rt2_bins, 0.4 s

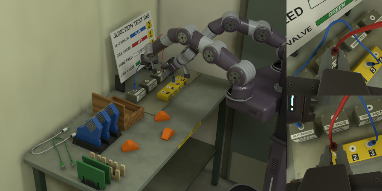R 587 139 155, 63 11 -77, 17 -99 0, 14. L 709 160 175, 54 -41 -74, -59 -81 1, 14. Base. Camera -965 1760 1381, 62 -58 -52, -68 -73 0

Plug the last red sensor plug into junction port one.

0 128 130 96 129 121 140 255 130 127 97 126 123 129 255 128 128 128
